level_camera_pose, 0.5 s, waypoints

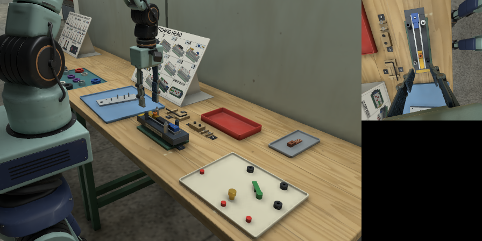R -108 409 993, 0 100 0, -71 0 -71, 48. Base. Camera 522, 0 45 90, 100 -1 0
R473602498500600500429500429048 B500500500

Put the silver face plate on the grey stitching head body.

R455602525500600500477500403078
